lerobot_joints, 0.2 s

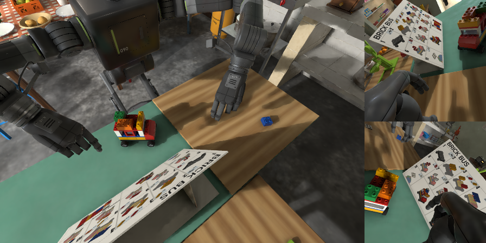R joints 140 81 -115 114 104 -67 0, 438 -326 162, 0 0 -100, 83 56 0, 52, tips 15 1 124, 15 93 125, 7 44 74, -10 41 66, -21 39 60. L joints 113 37 -100 88 111 -54 -14, 555 84 125, -1 0 -100, -48 88 0, 51, tips 15 -13 124, 23 -80 125, 6 -80 125, -10 -40 66, -21 -39 60. Torso joints 207. Base. Camera 768 -229 592, -44 32 -84, 59 80 -1
{"right_j1.pos": 140.4, "right_j2.pos": 80.6, "right_j3.pos": -114.6, "right_j4.pos": 114.4, "right_j5.pos": 103.8, "right_j6.pos": -66.6, "right_j7.pos": -0.3, "right_grip.pos": 54, "right_thumb_x.pos": 14.7, "right_thumb_y.pos": 0.9, "right_thumb_z.pos": 124.3, "right_index_x.pos": 14.7, "right_index_y.pos": 92.9, "right_index_z.pos": 125.3, "right_middle_x.pos": 6.5, "right_middle_y.pos": 43.5, "right_middle_z.pos": 73.8, "right_ring_x.pos": -10.1, "right_ring_y.pos": 40.7, "right_ring_z.pos": 65.6, "right_little_x.pos": -21.3, "right_little_y.pos": 38.8, "right_little_z.pos": 59.8, "left_j1.pos": 113.5, "left_j2.pos": 37.0, "left_j3.pos": -99.7, "left_j4.pos": 88.4, "left_j5.pos": 111.5, "left_j6.pos": -54.3, "left_j7.pos": -13.8, "left_grip.pos": 54, "left_thumb_x.pos": 15.1, "left_thumb_y.pos": -13.5, "left_thumb_z.pos": 124.2, "left_index_x.pos": 23.2, "left_index_y.pos": -79.7, "left_index_z.pos": 125.3, "left_middle_x.pos": 6.4, "left_middle_y.pos": -80.1, "left_middle_z.pos": 125.2, "left_ring_x.pos": -9.6, "left_ring_y.pos": -40.5, "left_ring_z.pos": 66.3, "left_little_x.pos": -21.1, "left_little_y.pos": -38.7, "left_little_z.pos": 59.8, "t1.pos": 206.9, "forward.pos": 0.0, "left.pos": 0.0, "turn_left.pos": 0.0}

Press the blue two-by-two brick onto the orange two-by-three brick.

{"right_j1.pos": 140.5, "right_j2.pos": 80.6, "right_j3.pos": -114.5, "right_j4.pos": 114.3, "right_j5.pos": 103.8, "right_j6.pos": -66.8, "right_j7.pos": -0.3, "right_grip.pos": 54, "right_thumb_x.pos": 14.8, "right_thumb_y.pos": 1.2, "right_thumb_z.pos": 124.3, "right_index_x.pos": 15.0, "right_index_y.pos": 93.5, "right_index_z.pos": 125.2, "right_middle_x.pos": 6.5, "right_middle_y.pos": 43.6, "right_middle_z.pos": 73.9, "right_ring_x.pos": -10.1, "right_ring_y.pos": 40.6, "right_ring_z.pos": 65.6, "right_little_x.pos": -21.1, "right_little_y.pos": 38.8, "right_little_z.pos": 60.0, "left_j1.pos": 114.3, "left_j2.pos": 40.6, "left_j3.pos": -103.3, "left_j4.pos": 86.3, "left_j5.pos": 106.4, "left_j6.pos": -51.8, "left_j7.pos": -5.5, "left_grip.pos": 53, "left_thumb_x.pos": 15.2, "left_thumb_y.pos": -14.3, "left_thumb_z.pos": 124.2, "left_index_x.pos": 23.2, "left_index_y.pos": -79.9, "left_index_z.pos": 125.3, "left_middle_x.pos": 6.3, "left_middle_y.pos": -79.4, "left_middle_z.pos": 125.2, "left_ring_x.pos": -9.7, "left_ring_y.pos": -40.6, "left_ring_z.pos": 65.9, "left_little_x.pos": -20.9, "left_little_y.pos": -39.2, "left_little_z.pos": 59.4, "t1.pos": 206.0, "forward.pos": 0.0, "left.pos": 0.1, "turn_left.pos": 0.0}
